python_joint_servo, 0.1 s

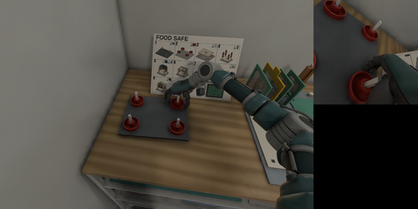R joints 60 45 -59 76 93 -65 -45, 618 -178 35, 1 0 -100, 43 90 0, 83, tips 15 -2 124, 24 95 126, 6 95 125, -10 41 65, -22 40 58. Torso joints 690. Base. Head -7 47. Camera 133 -14 561, 68 -9 -73, -13 -99 0
arm.servo_j([1.050, 0.783, -1.033, 1.325, 1.619, -1.133, -0.787])
arm.gripper.move(0.083)
arm.move_thumb(0.015, -0.002, 0.124)
arm.move_index(0.024, 0.095, 0.126)
arm.move_middle(0.006, 0.095, 0.125)
arm.move_ring(-0.010, 0.041, 0.065)
arm.move_little(-0.022, 0.040, 0.058)
torso.move(0.690)
base.move(0.000, 0.000, 0.000)
head.move(-0.130, 0.818)

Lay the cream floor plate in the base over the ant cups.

arm.servo_j([1.064, 0.787, -1.028, 1.335, 1.620, -1.149, -0.774])
arm.gripper.move(0.082)
arm.move_ring(-0.010, 0.040, 0.065)
arm.move_little(-0.021, 0.040, 0.059)
